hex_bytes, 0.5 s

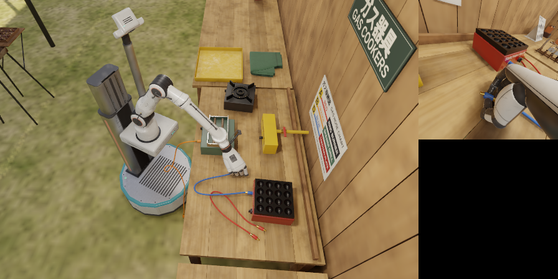R 173 1396 824, 26 96 13, 42 1 -91, 1, tips 25 50 153, 26 83 155, 9 61 101, -14 57 90, -30 56 81. Base. Camera 2212, -2 80 60, 100 2 0

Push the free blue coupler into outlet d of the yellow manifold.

96675270D7DB80C887FF27EF7A483D7E685383980280579D80380A7A27F781A7B8800800800
